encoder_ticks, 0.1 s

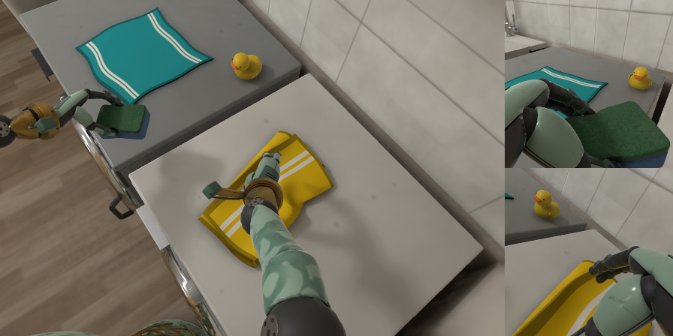R joints 154 20 7 117 50 18 -37, 475 -194 96, 23 28 -93, 91 -41 11, 81, tips 13 -11 103, 18 90 104, 4 90 105. L joints 130 34 33 90 -11 -5 15, 537 100 130, 14 -73 -67, -99 -16 -4, 49, tips 13 -6 104, 18 -68 106, 4 -69 105. Torso joints 619. Camera 191 -200 710, 44 2 -90, 15 -99 6
3795,2277,2127,3375,2621,2250,1627,81,13,-11,103,18,90,104,4,90,105,3531,2436,2422,3075,1921,1986,2223,49,13,-6,104,18,-68,106,4,-69,105,619

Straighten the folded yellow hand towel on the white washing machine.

3791,2249,2083,3328,2605,2140,1559,81,12,-11,103,18,90,104,3,90,105,3531,2436,2422,3075,1921,1986,2223,35,13,-11,104,18,-66,106,4,-67,105,619
